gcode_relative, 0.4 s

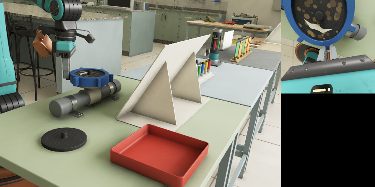R 523 -89 110, 0 0 -100, 53 -85 0, 11. Camera 1183 -813 386, -42 84 -33, 88 47 7

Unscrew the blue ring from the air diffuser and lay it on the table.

G91 G1 X43.5 Y-28.1 Z-0.2 A-0.2 B-0.3 C37.1 S0.0
